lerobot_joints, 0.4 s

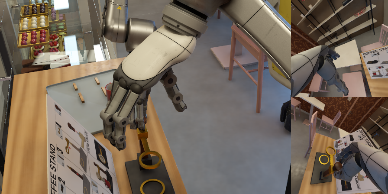R joints 101 87 -117 126 -104 24 -155, 474 -245 196, 0 0 -100, 77 64 0, 35, tips 14 25 134, 26 76 135, 7 76 135, -11 43 70. L joints 88 44 -43 105 66 -109 69, 663 93 506, 0 0 -100, -100 0 0, 104, tips 9 10 133, 25 -112 135, 7 -113 135, -11 -113 131. Torso joints 833. Base. Camera 921 519 899, -42 -69 -58, -83 56 -7
{"right_j1.pos": 100.5, "right_j2.pos": 87.0, "right_j3.pos": -117.4, "right_j4.pos": 125.7, "right_j5.pos": -103.9, "right_j6.pos": 24.2, "right_j7.pos": -154.7, "right_grip.pos": 34, "right_thumb_x.pos": 14.4, "right_thumb_y.pos": 24.9, "right_thumb_z.pos": 133.9, "right_index_x.pos": 25.8, "right_index_y.pos": 76.2, "right_index_z.pos": 135.1, "right_middle_x.pos": 6.7, "right_middle_y.pos": 76.2, "right_middle_z.pos": 135.3, "right_ring_x.pos": -10.9, "right_ring_y.pos": 43.2, "right_ring_z.pos": 70.4, "left_j1.pos": 88.1, "left_j2.pos": 43.5, "left_j3.pos": -43.3, "left_j4.pos": 105.5, "left_j5.pos": 65.9, "left_j6.pos": -108.7, "left_j7.pos": 69.1, "left_grip.pos": 100, "left_thumb_x.pos": 8.8, "left_thumb_y.pos": 9.9, "left_thumb_z.pos": 133.1, "left_index_x.pos": 24.9, "left_index_y.pos": -112.5, "left_index_z.pos": 134.8, "left_middle_x.pos": 6.5, "left_middle_y.pos": -112.5, "left_middle_z.pos": 135.3, "left_ring_x.pos": -11.3, "left_ring_y.pos": -113.2, "left_ring_z.pos": 131.3, "t1.pos": 833.2, "forward.pos": 0.0, "left.pos": 0.0, "turn_left.pos": 0.0}

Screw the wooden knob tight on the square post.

{"right_j1.pos": 100.5, "right_j2.pos": 87.0, "right_j3.pos": -117.4, "right_j4.pos": 125.7, "right_j5.pos": -103.9, "right_j6.pos": 24.2, "right_j7.pos": -154.7, "right_grip.pos": 24, "right_thumb_x.pos": 15.6, "right_thumb_y.pos": 30.2, "right_thumb_z.pos": 133.9, "right_index_x.pos": 25.8, "right_index_y.pos": 70.8, "right_index_z.pos": 135.1, "right_middle_x.pos": 6.7, "right_middle_y.pos": 69.8, "right_middle_z.pos": 135.3, "right_ring_x.pos": -11.0, "right_ring_y.pos": 43.2, "right_ring_z.pos": 70.5, "left_j1.pos": 88.1, "left_j2.pos": 43.5, "left_j3.pos": -43.3, "left_j4.pos": 105.5, "left_j5.pos": 65.9, "left_j6.pos": -108.7, "left_j7.pos": 69.1, "left_grip.pos": 100, "left_thumb_x.pos": 8.8, "left_thumb_y.pos": 9.9, "left_thumb_z.pos": 133.1, "left_index_x.pos": 24.9, "left_index_y.pos": -112.5, "left_index_z.pos": 134.8, "left_middle_x.pos": 6.5, "left_middle_y.pos": -112.5, "left_middle_z.pos": 135.3, "left_ring_x.pos": -11.3, "left_ring_y.pos": -113.2, "left_ring_z.pos": 131.3, "t1.pos": 833.2, "forward.pos": 0.0, "left.pos": 0.0, "turn_left.pos": 0.0}
